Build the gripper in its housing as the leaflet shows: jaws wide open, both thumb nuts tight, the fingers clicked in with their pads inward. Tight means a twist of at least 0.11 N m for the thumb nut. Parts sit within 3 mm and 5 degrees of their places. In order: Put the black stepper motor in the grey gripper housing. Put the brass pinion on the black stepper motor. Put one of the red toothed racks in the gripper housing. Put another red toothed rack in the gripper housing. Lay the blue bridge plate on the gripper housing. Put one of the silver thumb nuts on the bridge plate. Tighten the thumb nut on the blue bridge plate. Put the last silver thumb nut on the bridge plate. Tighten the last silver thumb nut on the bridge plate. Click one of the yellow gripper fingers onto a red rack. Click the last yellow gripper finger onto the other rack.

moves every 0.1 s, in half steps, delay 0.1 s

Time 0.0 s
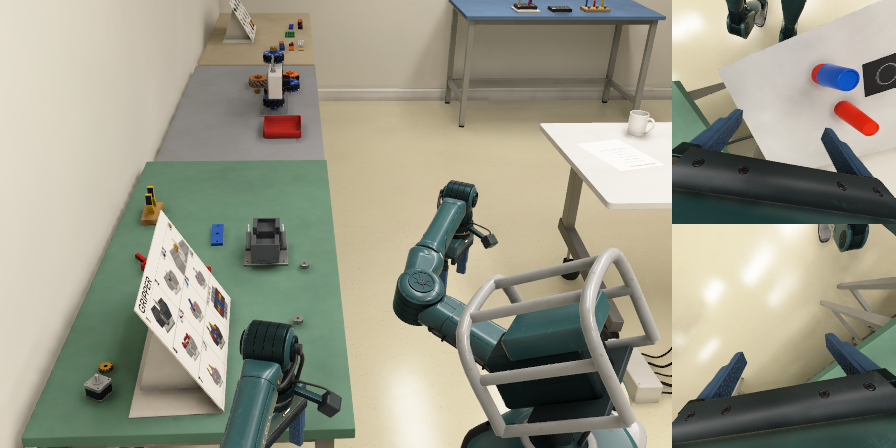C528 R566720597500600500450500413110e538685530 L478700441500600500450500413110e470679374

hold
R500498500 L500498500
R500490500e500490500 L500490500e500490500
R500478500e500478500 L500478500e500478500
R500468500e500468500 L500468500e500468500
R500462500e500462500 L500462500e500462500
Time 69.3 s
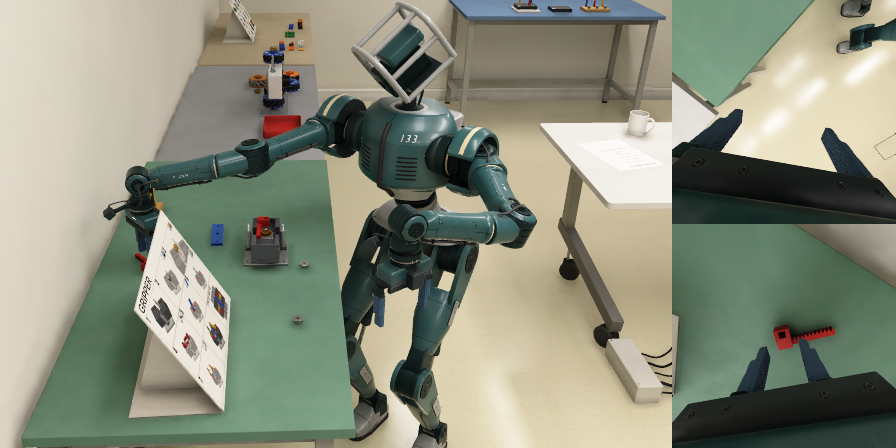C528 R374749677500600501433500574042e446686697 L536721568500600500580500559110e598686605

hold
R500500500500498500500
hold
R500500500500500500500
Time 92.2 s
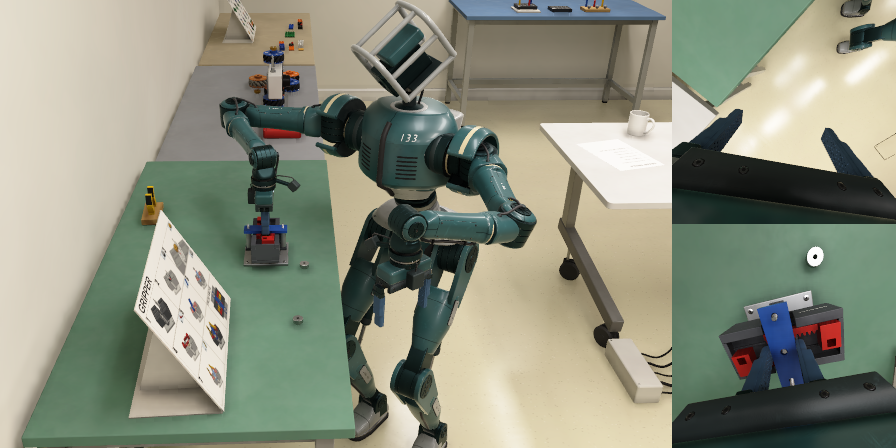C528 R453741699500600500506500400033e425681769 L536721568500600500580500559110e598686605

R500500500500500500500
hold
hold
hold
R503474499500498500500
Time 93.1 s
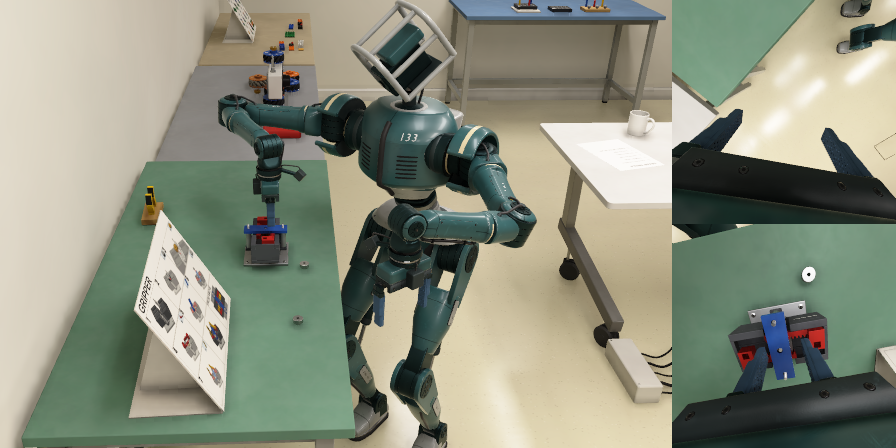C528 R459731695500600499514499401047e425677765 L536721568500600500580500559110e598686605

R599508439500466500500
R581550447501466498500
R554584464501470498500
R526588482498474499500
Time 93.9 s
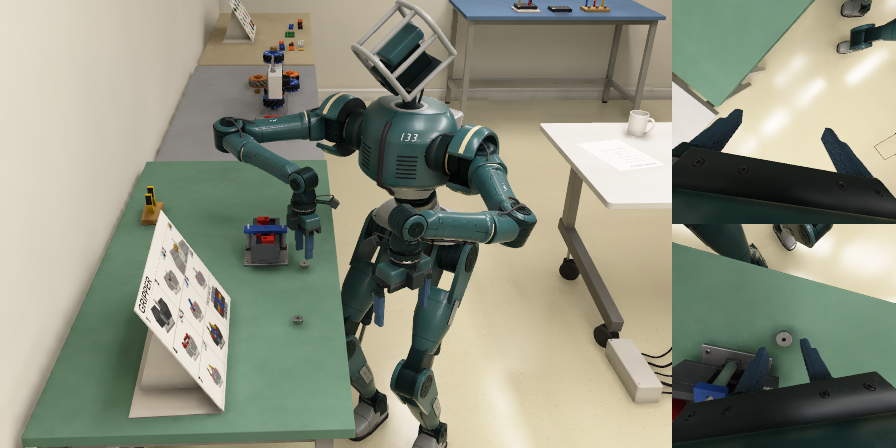C528 R480750682500600500550500413044e426683733 L536721568500600500580500559110e598686605

R500504500500500500500
hold
hold
R500512500
R502524501
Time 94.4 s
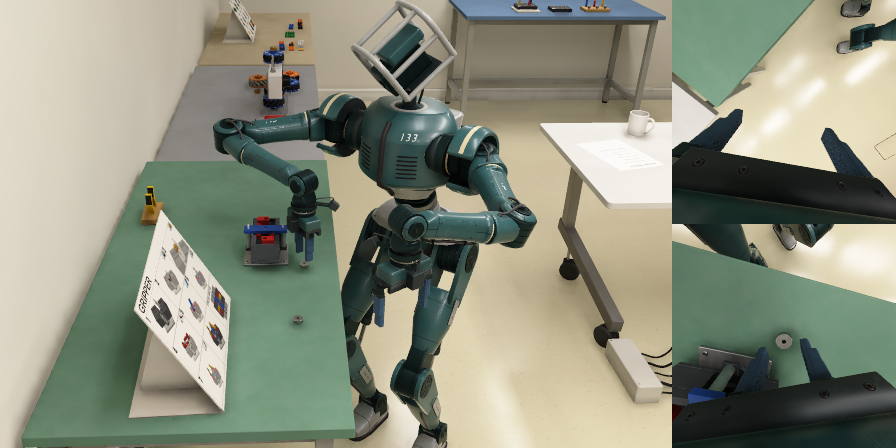C528 R480752682500600500550500413044e426684733 L536721568500600500580500559110e598686605

R502528501
R500526500
R500522500
R500518500
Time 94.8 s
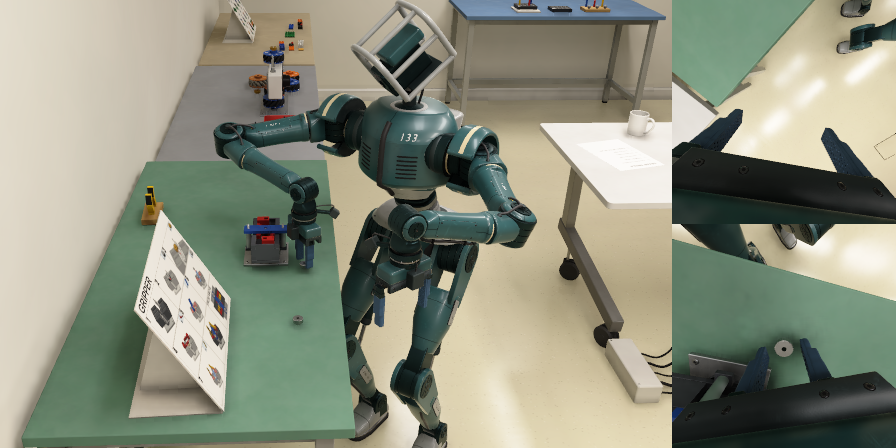C528 R480758682500600500550500413044e426687732 L536721568500600500580500559110e598686605

R501512498
R501506498
hold
hold
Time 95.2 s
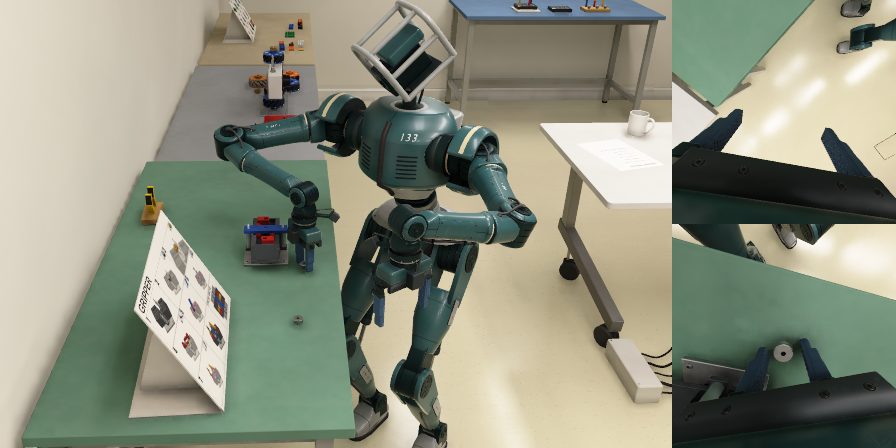C528 R480760682500600500550500413044e426689732 L536721568500600500580500559110e598686605

R500500500500500500466
hold
hold
hold
hold
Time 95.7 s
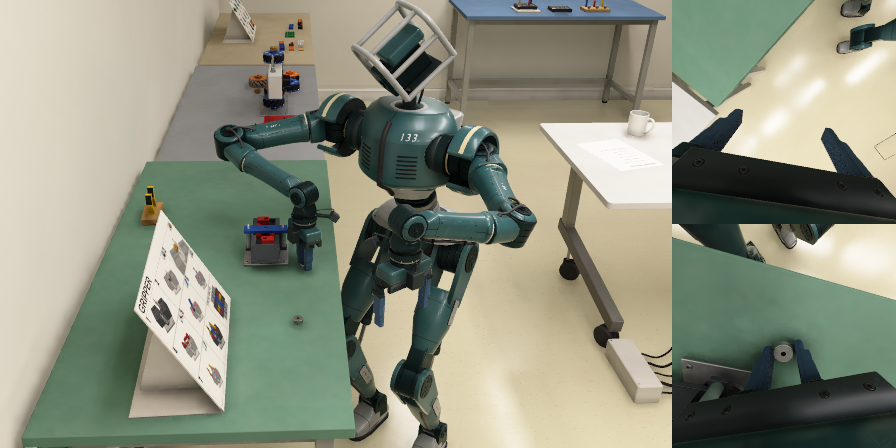C528 R480760682500600500550500413025e426689732 L536721568500600500580500559110e598686605

hold
hold
hold
R501474498500494500500
R501444498500486500500
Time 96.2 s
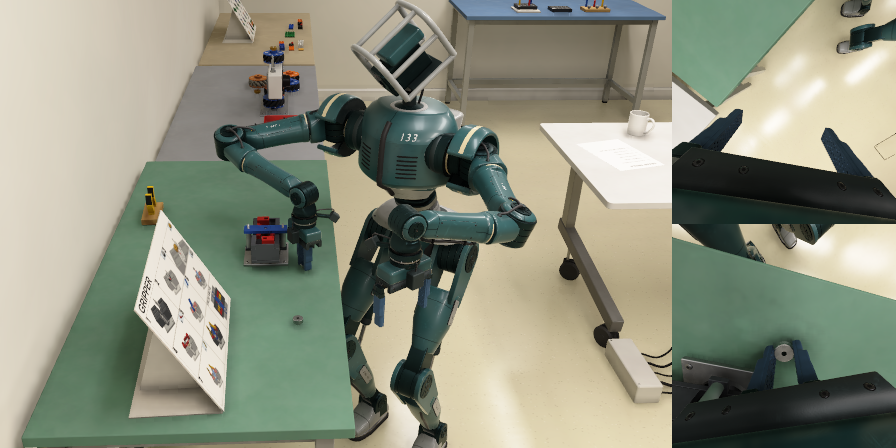C528 R480759682500600500550500414025e426689732 L536721568500600500580500559110e598686605

R501416496500474500500
R496400499500460500500
R475402521502454501500
R453416547502454501500
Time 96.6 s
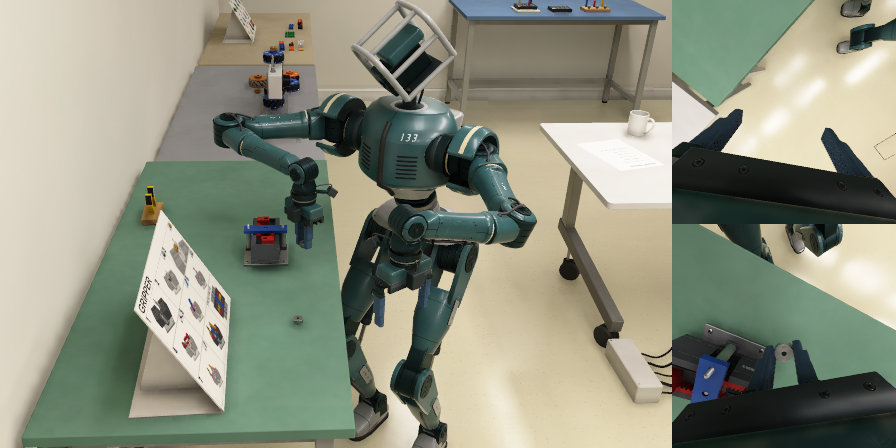C528 R479740682500600499569500428025e426680733 L536721568500600500580500559110e598686605

R441446561501458498500
R442476566501464498500e496494609
R453498553502472501500e500502585
R470508534502482501500e503504555
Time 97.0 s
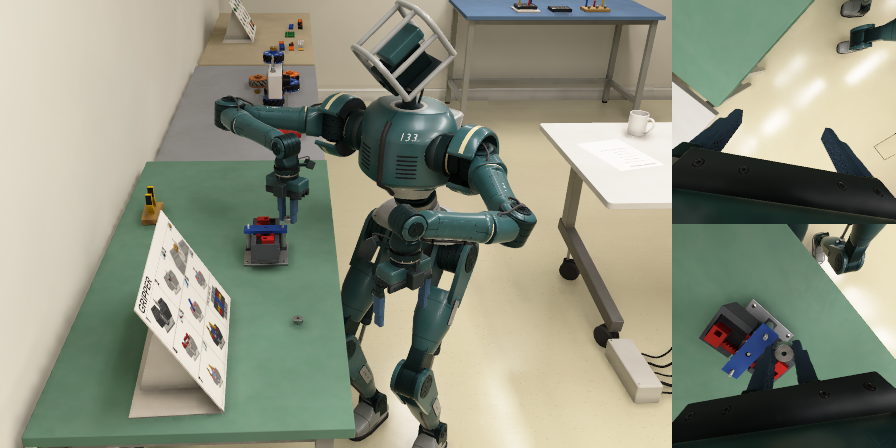C528 R468730695501600499587499451025e424675754 L536721568500600500580500559110e598686605

R484514520502492501500
R491514512
R496510505
hold
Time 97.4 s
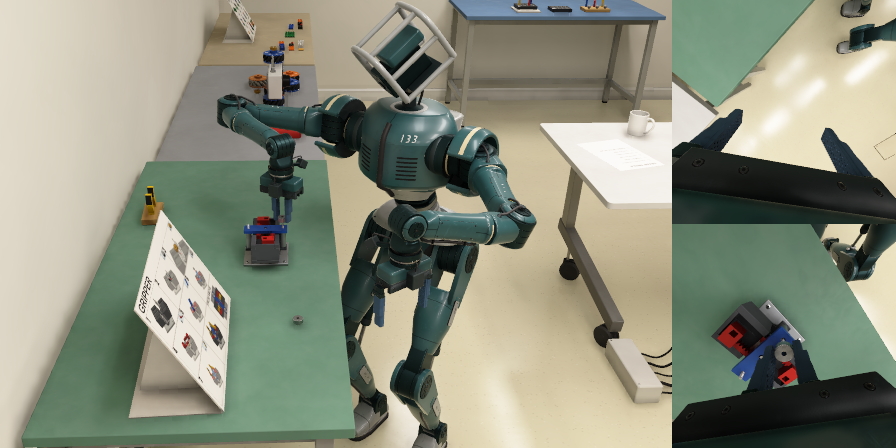C528 R464733699500600500590500457025e424676762 L536721568500600500580500559110e598686605

hold
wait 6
R500504504
R502508507
R502512505
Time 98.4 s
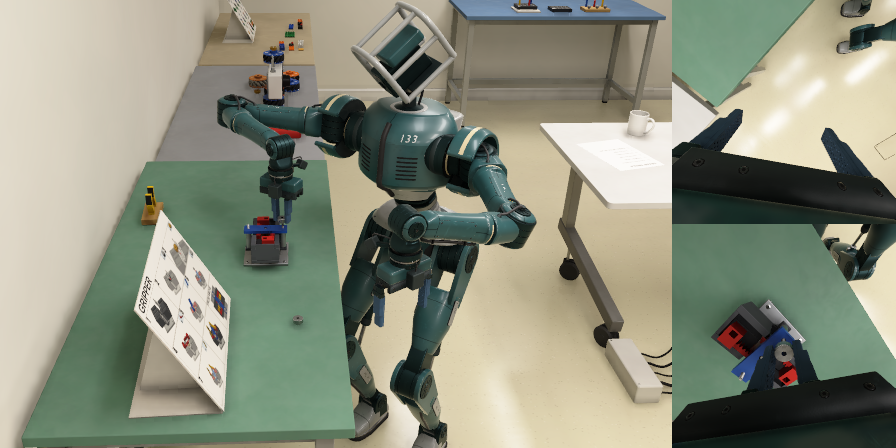C528 R464734699500600500590500457025e424677763 L536721568500600500580500559110e598686605

R501514503
R501510503500498500500
hold
hold
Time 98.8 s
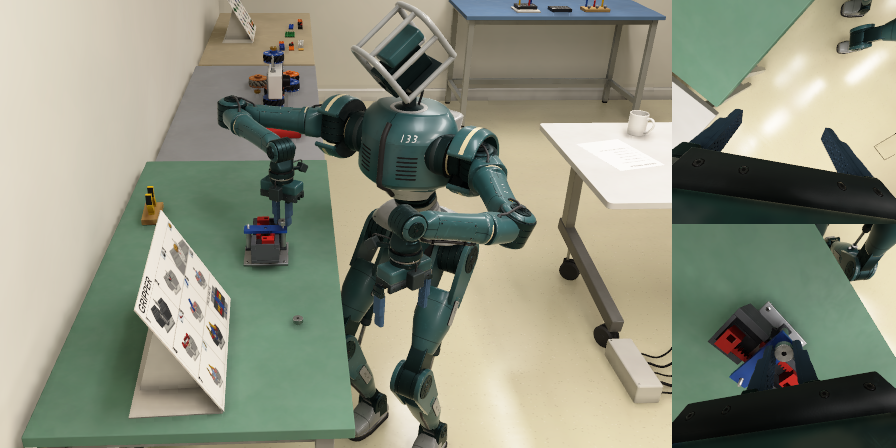C528 R465736699500600500590500457025e425678763 L536721568500600500580500559110e598686605

R501506503
R503508503
R500508504
hold
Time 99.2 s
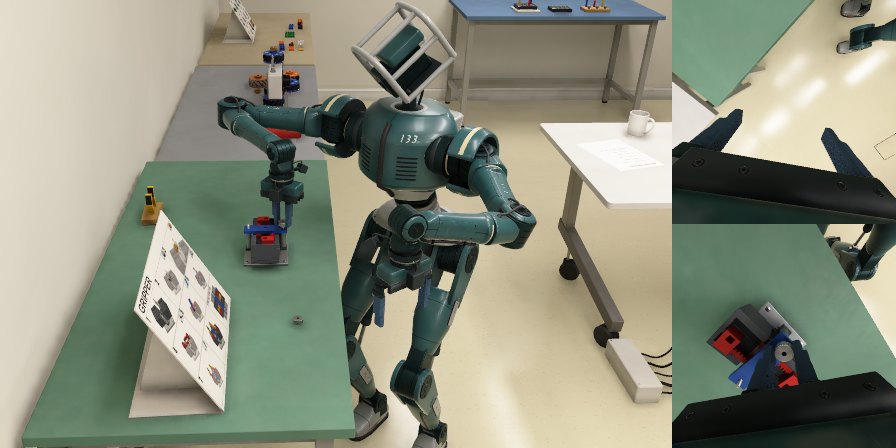C528 R465737699500600499590500457025e425678763 L536721568500600500580500559110e598686605

hold
hold
R500504504502524501500
R501504503502550501500
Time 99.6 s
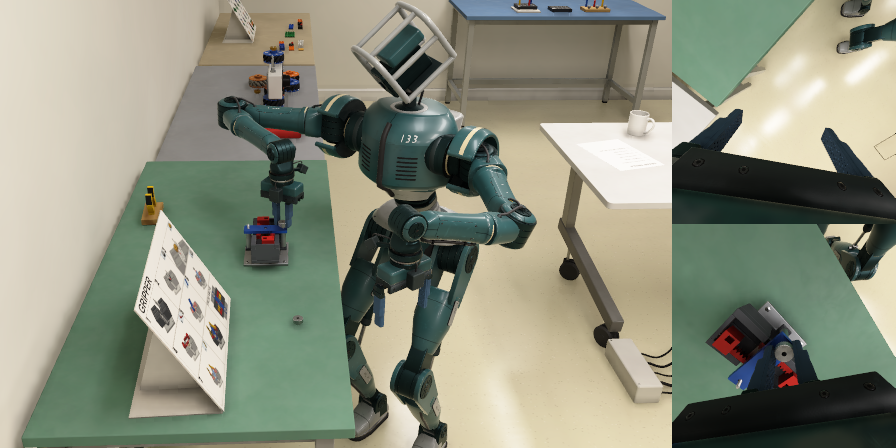C528 R465737699500600499589500455025e425678763 L536721568500600500580500559110e598686605

R501504503500576500500
R502502501500598500500
R502502501501608498500e501498496
R501502503501610498500e500498500
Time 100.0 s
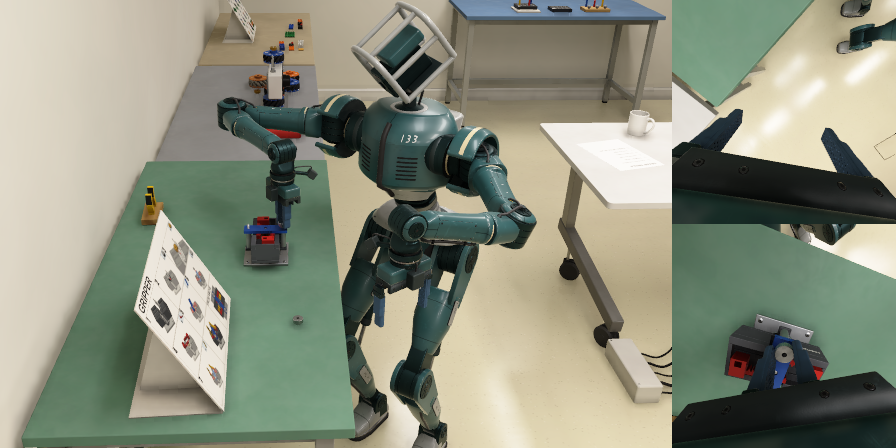C528 R465737699499600499547500412024e424679763 L536721568500600500580500559110e598686605

R501502503500610500500e500498500
R501502503500612500500e501498498
R501502503501610498500e500504500
R501502503501610498500e502502501
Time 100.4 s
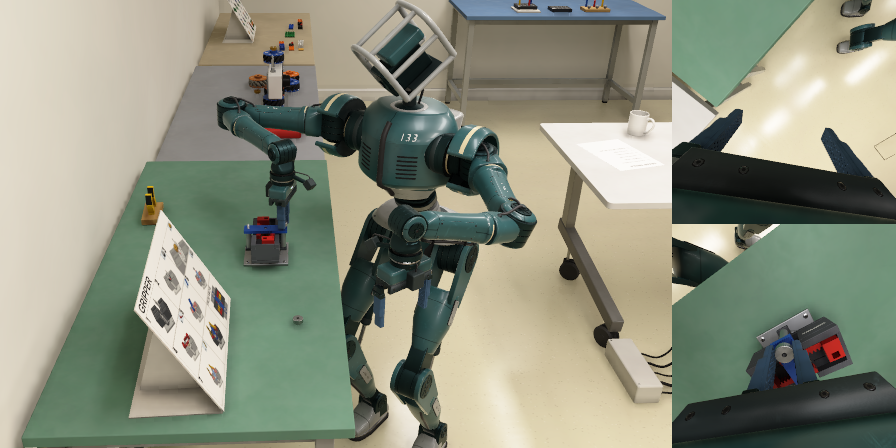C528 R465737699499600500467499406024e424678762 L536721568500600500580500559110e598686605

R501502503500610500500e501498498
R502504505502610501500e498502499
R502504505501610498500
R502504505501608498500
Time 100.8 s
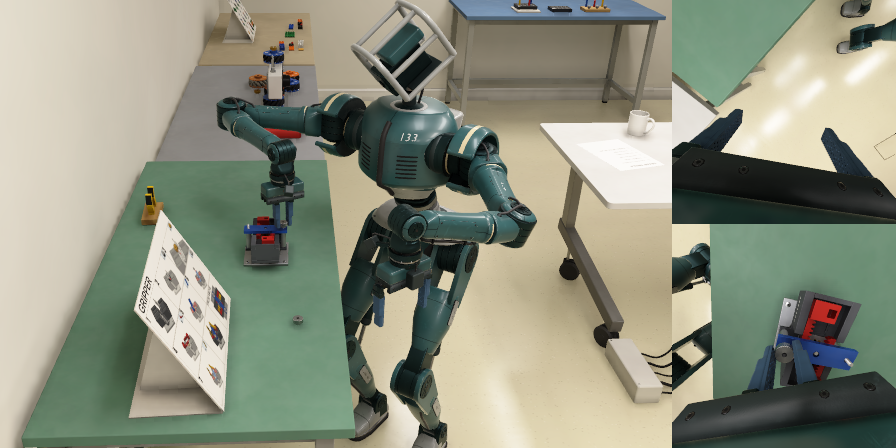C528 R465737699499600500408499461024e424678762 L536720568500600500580500559110e598685605

R500504504503610499500
R500504504503610499500e503496499
R500504504501610498500
R500504504501610498500
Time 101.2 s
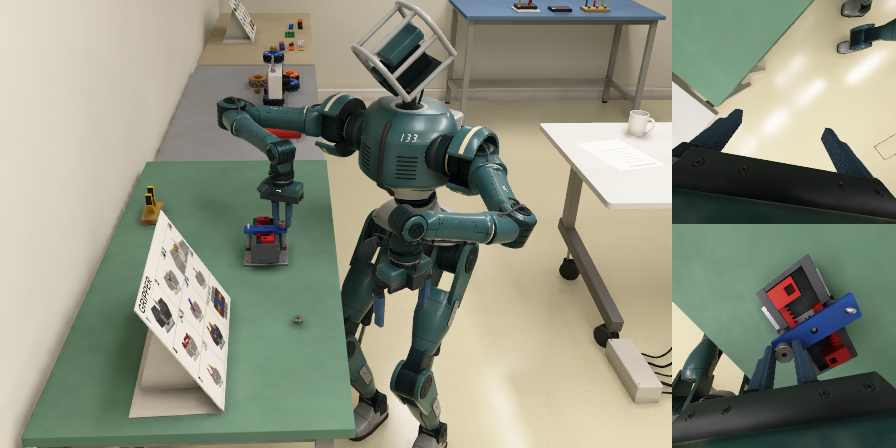C528 R464737699499600500409500540024e424678762 L536721568500600500580500559110e598686605

R500502504501610498500
R500502504501610498500
R500502504501610498500
R501502503501610498500e500496500
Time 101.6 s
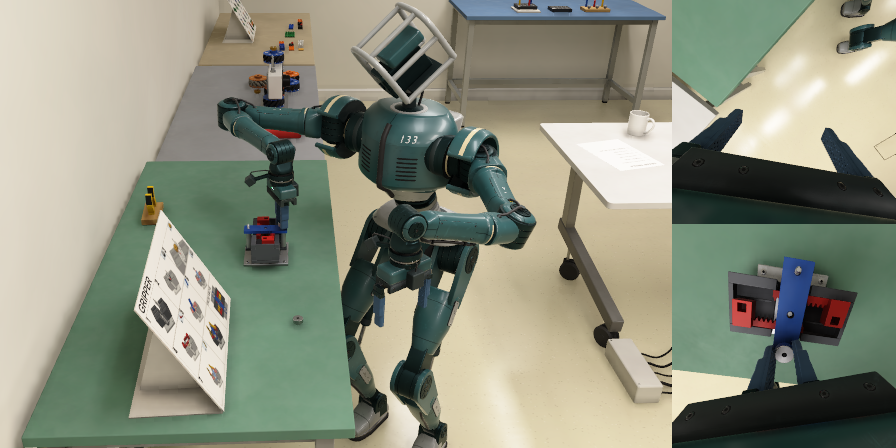C528 R464737699500600500467500594024e424679763 L536721568500600500580500559110e598686605

R503502503501610498500e500494500
R503502503501604498500e500500500
R501502503501588498500e502502501
R502502501501562498500
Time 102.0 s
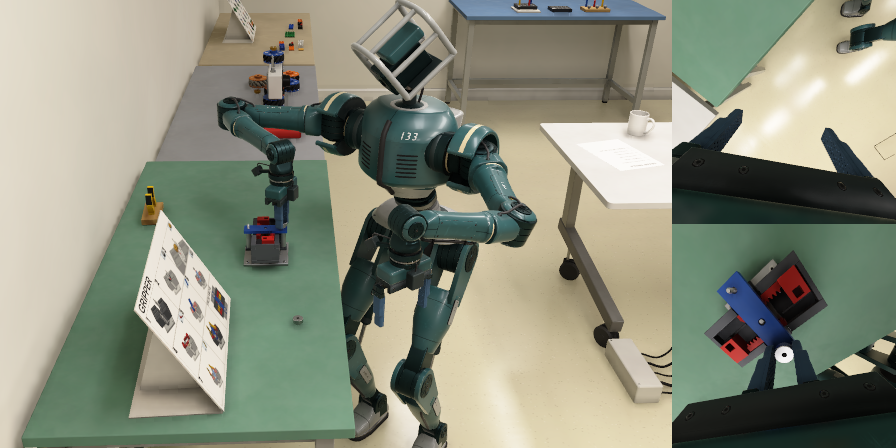C528 R464737699500600500545500589024e424679763 L536721568500600500580500559110e598685605

R500502500501532498500
hold
R500502500500502500500
hold
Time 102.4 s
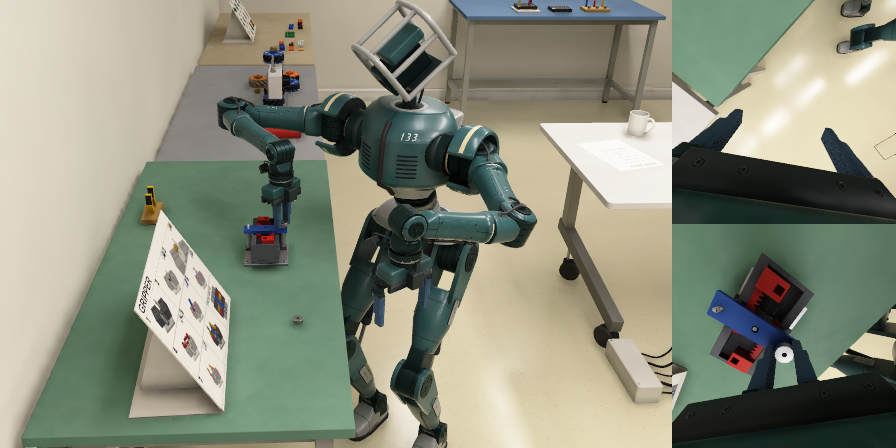C528 R464737700500600500563500578024e424679763 L536721568500600500580500559110e598685605

hold
R502502501500476500515
R502502501500450500509
R502502501500422500500
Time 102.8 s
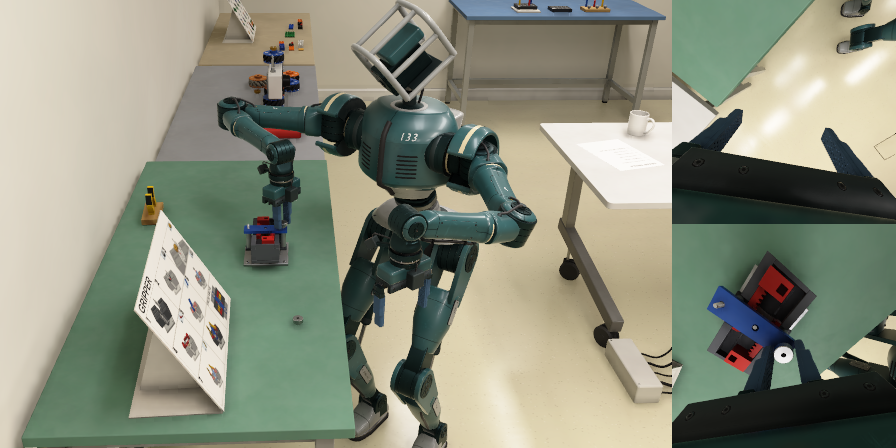C528 R464738700500600500553500585034e424679763 L536721568500600500580500559110e598685605

R502500501500402500500
R503500499500394500500e499494497
R503500499500392500500
R501500498500392500500
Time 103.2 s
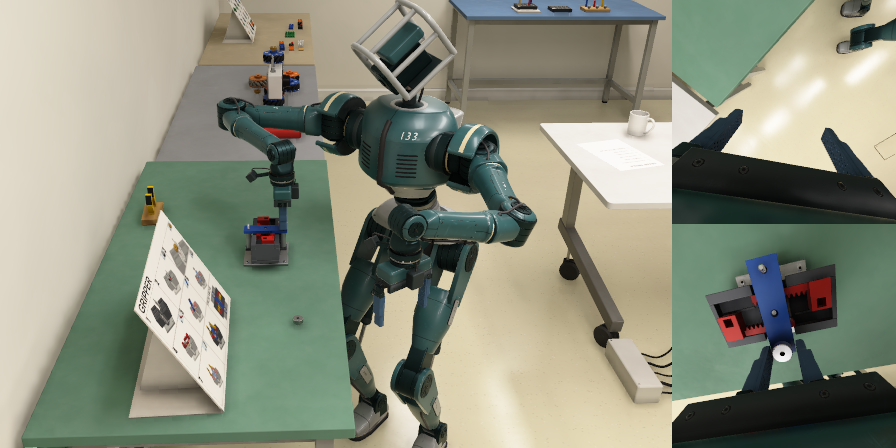C528 R465738700500600500483500598033e424679763 L536721568500600500580500559110e598685605

R500500500500392500500
R498500499500390500500
R498500499500390500500
R498498499500392500500e501494503 Le500502500
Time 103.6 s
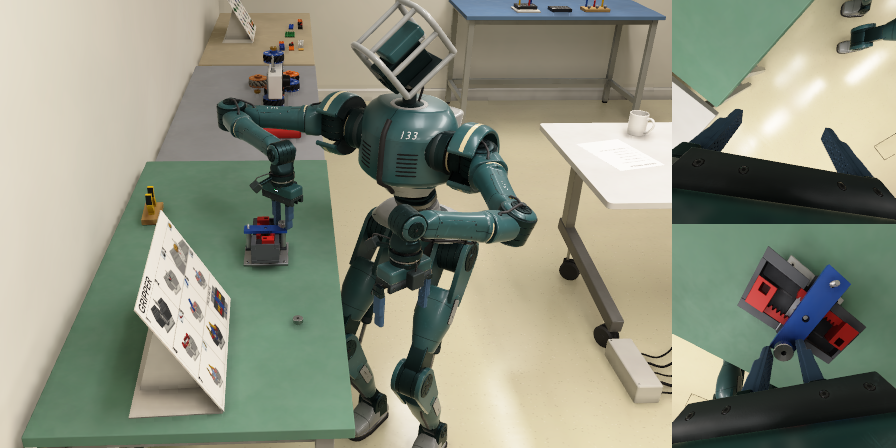C528 R465738699500600500416500554033e424679763 L536721568500600500580500559110e598685605

R497500501500394500500e501492503
R500500500500392500500e499498502
R500500500500390500500
R500500500500390500500
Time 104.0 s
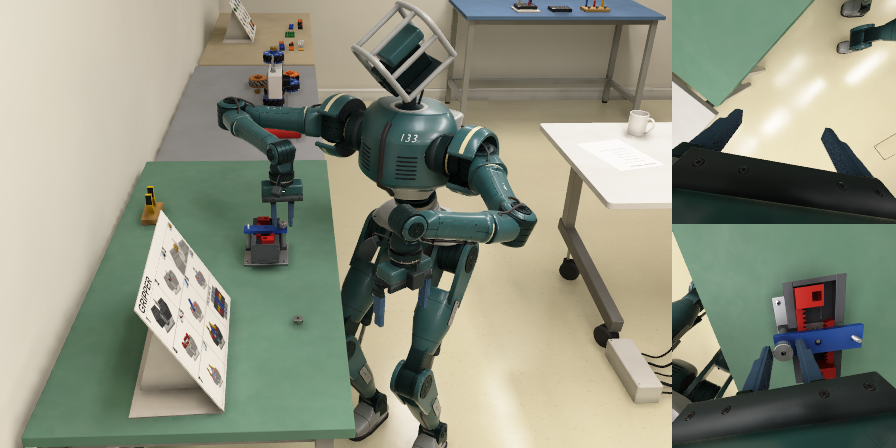C528 R464738699500600500403500476033e424679763 L536720568500600500580500559110e598685605

R500500500500390500500
R500500500500390500500e500498500
R500500500500392500500e500494500 Le498504499
R502502501500394500500e500496500
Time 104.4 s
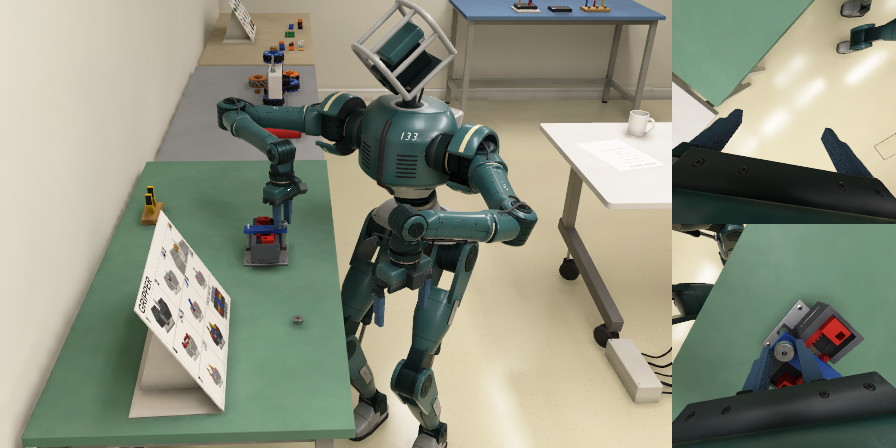C528 R464737699499600500452500412033e424679763 L536721568500600500580500559110e598684605

R502500501500392500500
R500498500500392500500
R498500499500392500500
R498500499500390500500
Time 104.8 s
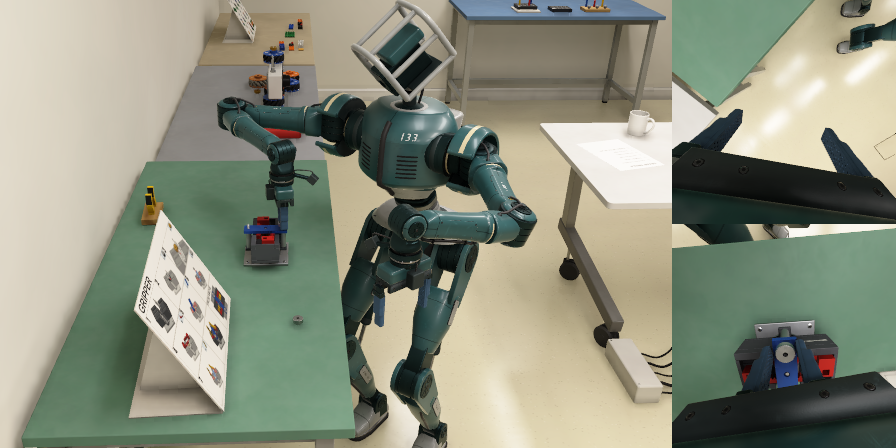C528 R465738699500600499531500405033e424679763 L536721568500600500580500559110e598685605

R500500500500390500500e500496500
R500500500502392501500e499492497 Le498502499
R500500500502392501500e499496497
R500498500500392500500e500504500
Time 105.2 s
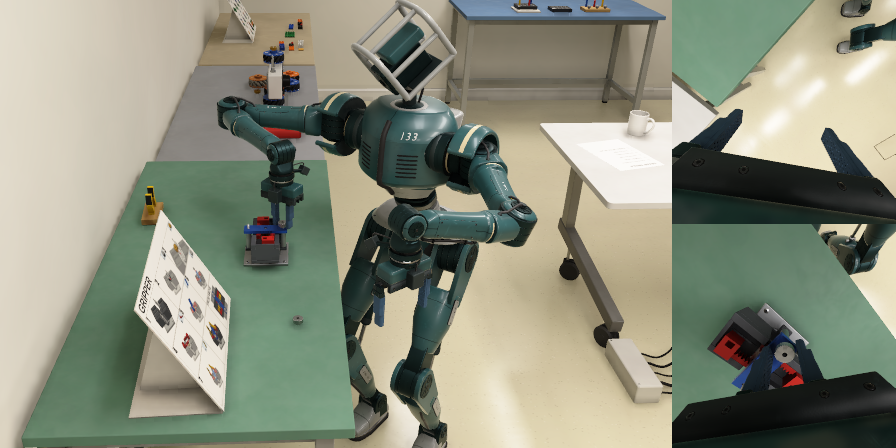C528 R465738700500600500591500458033e424678763 L536721568500600500580500559110e598685605

R500498500500394500500e502498501
R500502500500414500500
R500500500500442500477
R500498500500490500500
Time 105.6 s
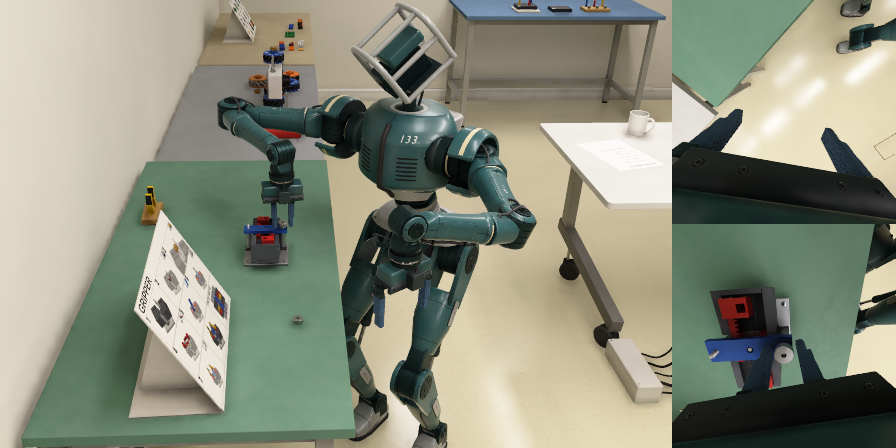C528 R465737699500600500596500527033e424679763 L536721568500600500580500559110e598686605

R502502501500536500500
R502502501500574500500
R502502501500598500500
R500502500500608500500e501496498
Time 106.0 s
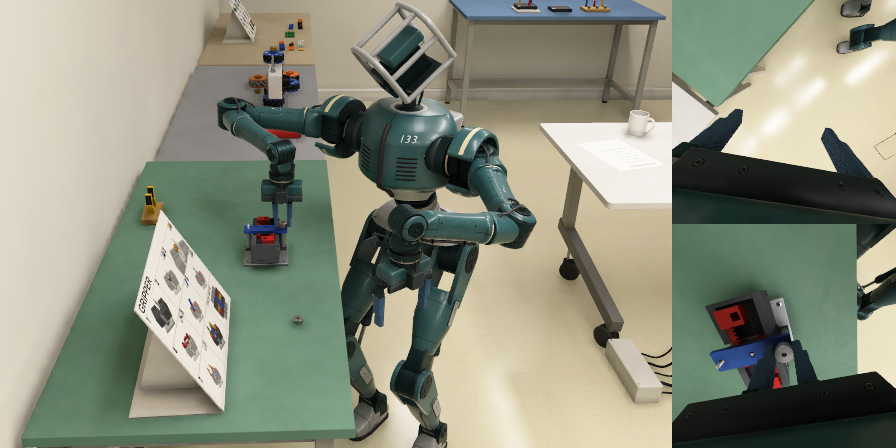C528 R465737699500600500600500493024e424679763 L536721568500600500580500559110e598686605

R500502500500608500500e498494499
R500502500500608500500e501498498
R500502500500610500500
R499500502500608500500
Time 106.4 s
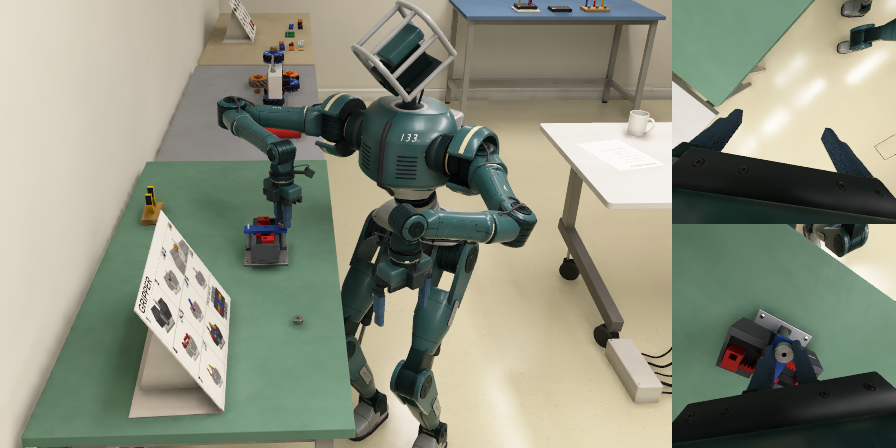C528 R465737699500600500563500422024e424678763 L536721568500600500580500559110e598685605

R499500502500608500500
R499500502500610500500
R499500502500608500500e500496500
R499500502500608500500e500494500
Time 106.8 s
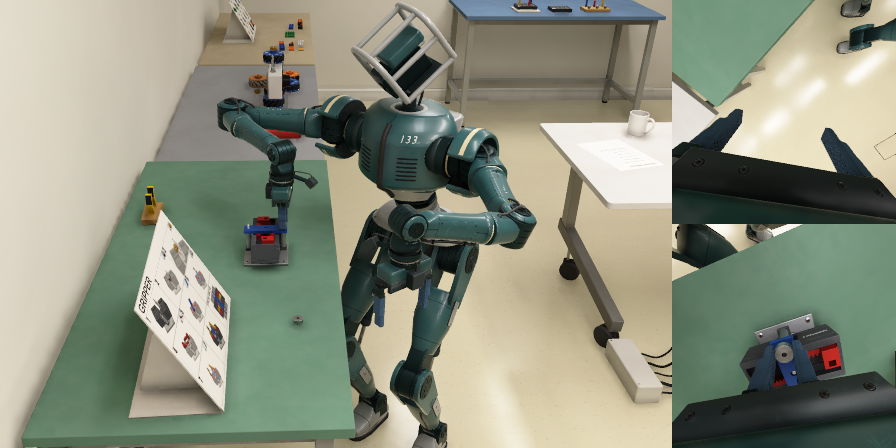C528 R465737699500600500486500401024e424679763 L536721568500600500580500559110e598686605

R499500502500610500500e500496500
R499500502500610500500e499500502
R500500504500608500500e501500503
R500500504500608500500e502500501
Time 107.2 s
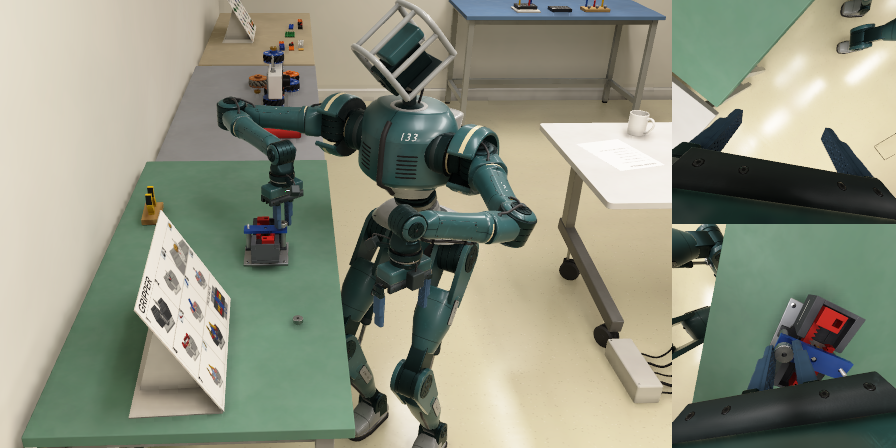C528 R465738699500600500418500443024e424678762 L536721568500600500580500559110e598685605

R500500504500608500500e502502501
R500500504500610500500e499502502
R502502505501608498500e501500503
R502502505501610498500e499498502
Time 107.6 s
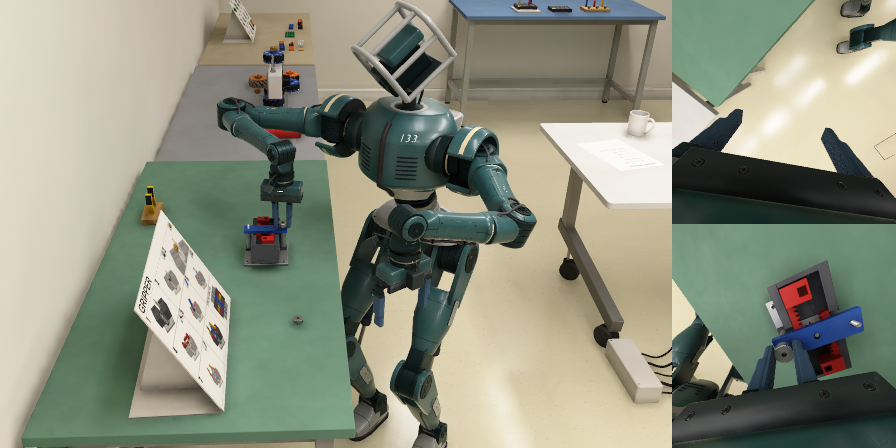C528 R464738699500600500402500522024e424679763 L536720568500600500580500559110e598686605

R502502505503608499500e500502500
R502500505503608499500e500496500
R503500503501608498500
R503500503501608498500
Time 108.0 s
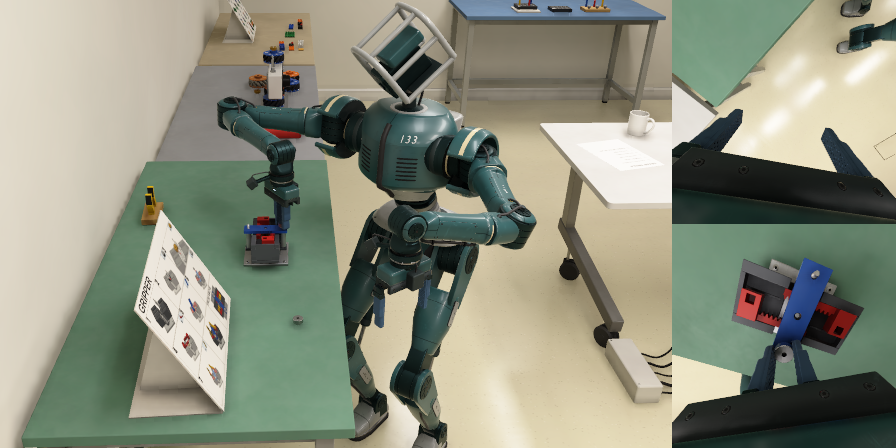C528 R464738699500600500450500586024e424678763 L536721568500600500580500559110e598686605

R503500503501608498500
R503500503501608498500
R504500501501606498500
R504500501501586498500e498496499
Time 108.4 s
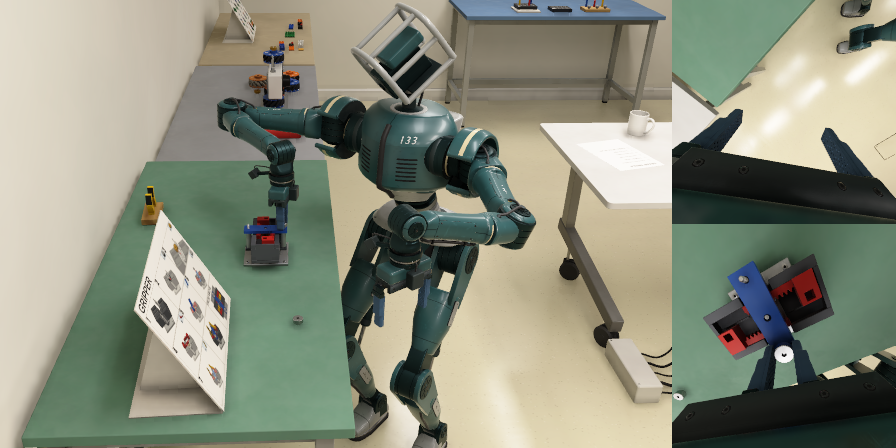C528 R464738699500600500529500596024e424679763 L536721568500600500580500559110e598686605

R504500501501560498500e499494502
R504500501501534498500
hold
hold
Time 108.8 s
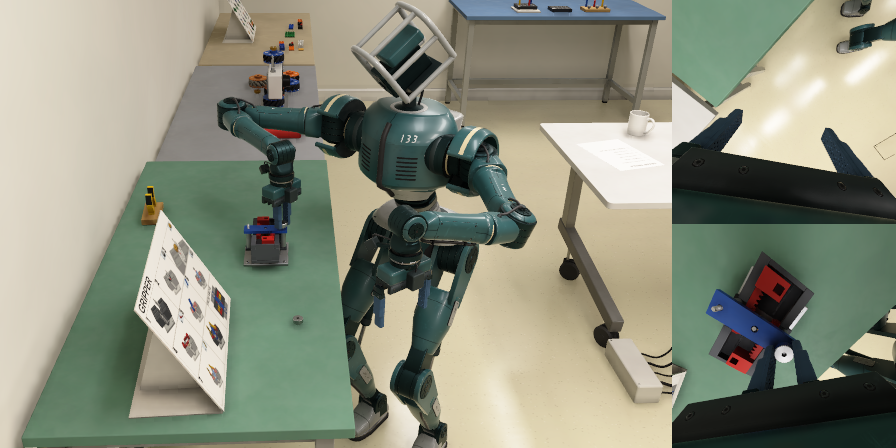C528 R464738699500600500563500578024e424679763 L536721568500600500580500559110e598686605

hold
R504500501500476500515
R502500501500450500509
R500500500501422498500
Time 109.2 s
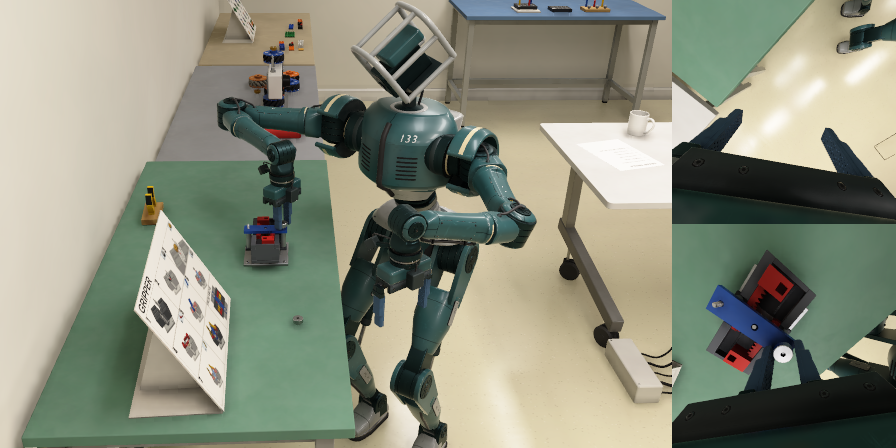C528 R465738700500600500553500585033e424679763 L536721568500600500580500559110e598686605

R500500500501402498500
R500500500500394500500e499496502
R500500500500392500500e500494500
R500500500500390500500e500496500
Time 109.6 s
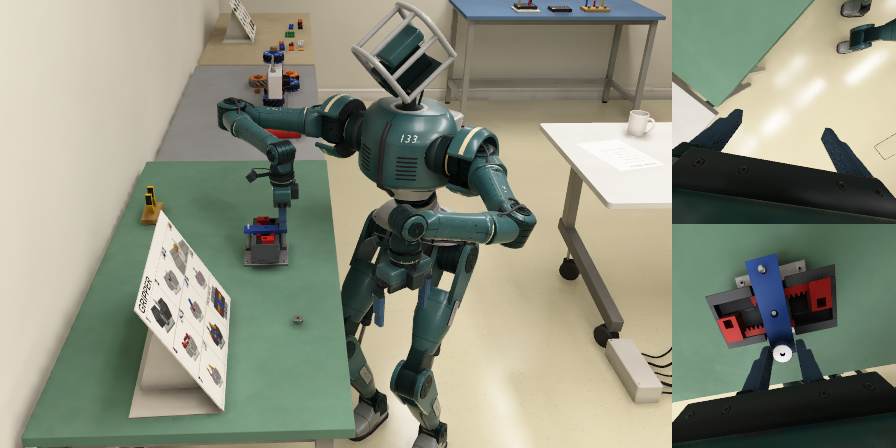C528 R465738700500600500484500599033e424679763 L536721568500600500580500559110e598686605

R500500500500390500500
R500500500500390500500
R500502500500392500500
R500500500500390500500e499498502
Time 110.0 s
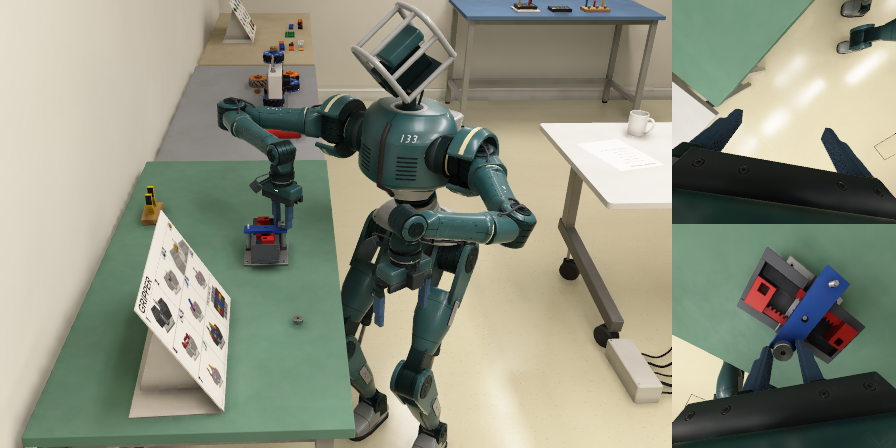C528 R465738700500600501416499554033e424679763 L536721568500600500580500559110e598686605

R500498500500392500500e499494502
R502500501500392500500e499496502
R500500500500392500500e499502502
R500500500500390500500e499502502
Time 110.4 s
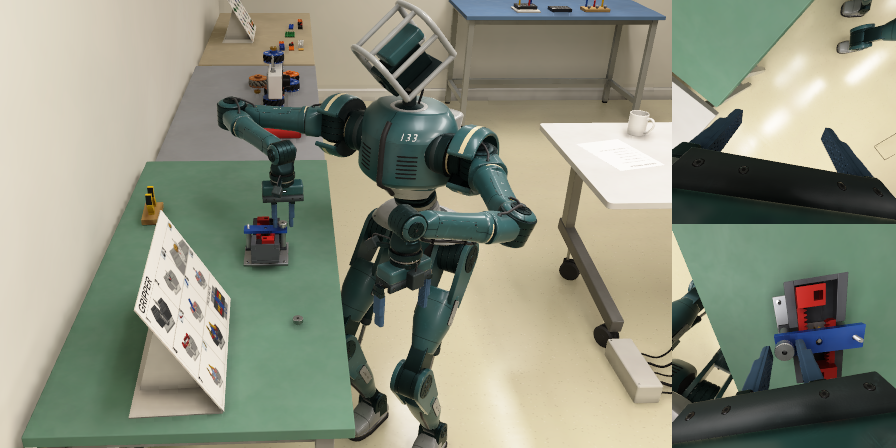C528 R465738700499600500403499476033e424678763 L536721568500600500580500559110e598686605

R500502500500390500500e502498501
R500502500501390498500e500500500
R501498498501392498500
R500500500500392500500
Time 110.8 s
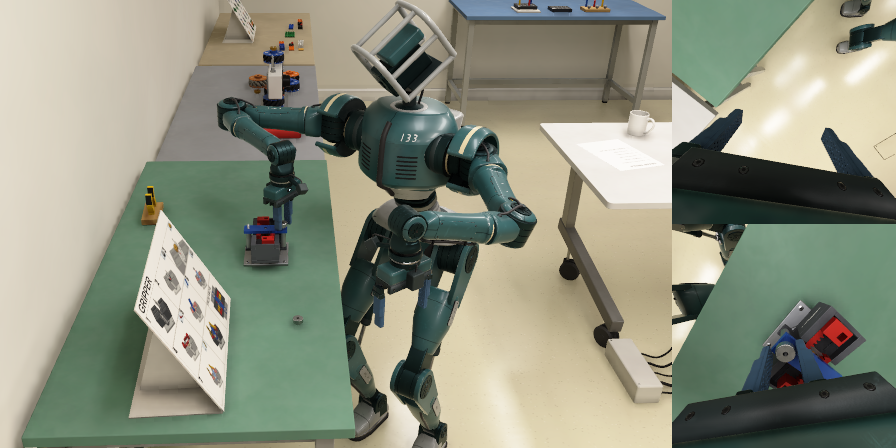C528 R465737699500600500452500412033e424679763 L536720568500600500580500559110e598686605

R500502500500390500500
R498498499500392500500e501496503
R498498499500392500500e499494502
R500500500500392500500e500498500
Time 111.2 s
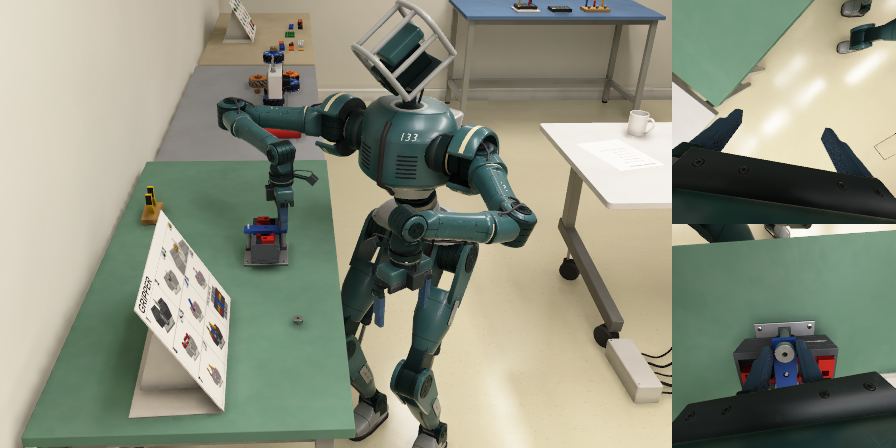C528 R465738699500600500532500405033e424679763 L536721568500600500580500559110e598685605

R500500500500390500500e500498500
R500500500500392500500
R500500500500392500500
R502500501500392500500
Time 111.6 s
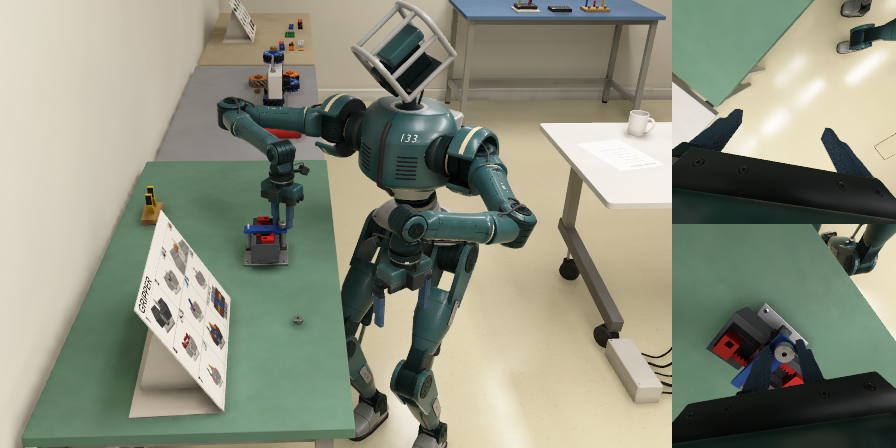C528 R465738699500600500591500459033e424679763 L536721568500600500580500559110e598686605

R500500500500394500500e500496500
R498500499500414500500e500494500
R498500499500444500477
R499500502500490500500
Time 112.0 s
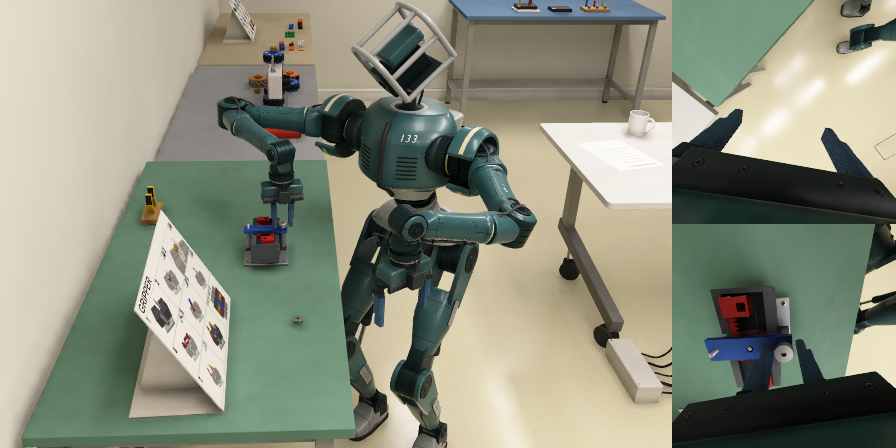C528 R465738699500600500596500528033e424678763 L536721568500600500580500559110e598686605

R499502502500536500500
R502500501500574500500
R502500501500598500500
R502500501500608500500e501496498
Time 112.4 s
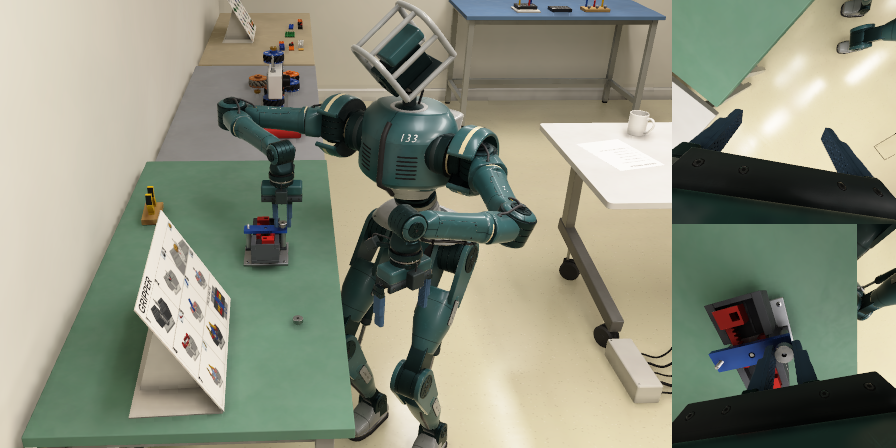C528 R465738700500600500600500494024e424679763 L536721568500600500580500559110e598686605

R500500500500610500500e501494498
R499500502500608500500e500500500
R499500502500608500500
R499500502500608500500
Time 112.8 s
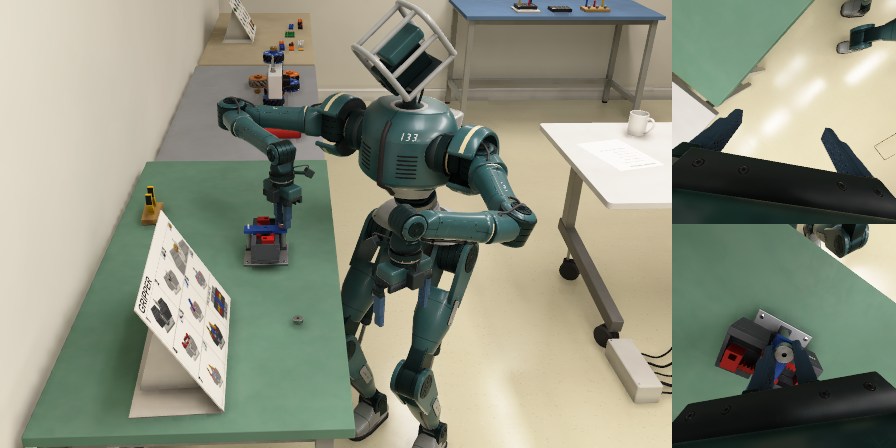C528 R465738699500600499563500422024e424679763 L536720568500600500580500559110e598685605

R499502502500608500500e500498500 Le501502498
R499502502500610500500
R497502501500610500500
R499502504500608500500
